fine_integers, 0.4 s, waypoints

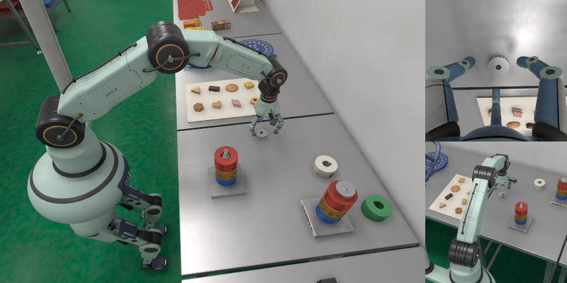R 621 97 48, 0 0 -100, -85 53 0, 82, tips 0 -49 146, 42 25 147, -43 25 147. Base. Camera 365 -561 760, 5 65 -76, 99 -12 -4
62089,9733,4818,-15244,27446,0,8250,0,-4937,14638,4250,2461,14656,-4266,2465,14663,0,0,0

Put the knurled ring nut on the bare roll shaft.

61525,9937,2267,-15242,27441,1,6865,0,-3988,14641,3448,1993,14650,-3464,1997,14658,-17,-7,-2
